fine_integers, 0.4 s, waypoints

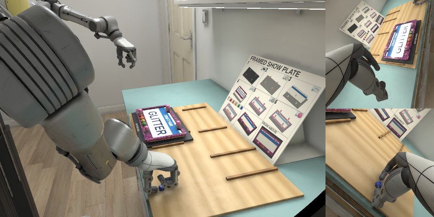R 449 -296 12, 1 0 -100, 98 17 1, 13, tips 16 30 122, 18 72 123, 7 47 80, -11 44 71. L 431 386 212, 0 0 -100, -71 71 0, 18, tips 16 -27 122, 17 -75 124, 7 -47 80, -11 -43 72. Base. Camera 364 -862 500, 17 91 -39, 98 -21 -7
44885,-29557,1243,20156,24001,101,1302,1630,2999,12211,1773,7154,12328,669,4687,8005,-1090,4373,7122,43057,38611,21156,12049,-28981,-48,1813,1574,-2653,12211,1740,-7469,12398,655,-4704,8033,-1069,-4314,7160,0,0,0

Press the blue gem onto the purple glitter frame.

44838,-29591,1108,20195,23989,82,178,1789,3860,12210,1888,6480,12391,678,4706,8002,-1088,4376,7095,43079,38606,21149,12050,-28979,-48,1796,1536,-2674,12203,1656,-7441,12353,649,-4710,8098,-1071,-4313,7168,-7,-13,-2
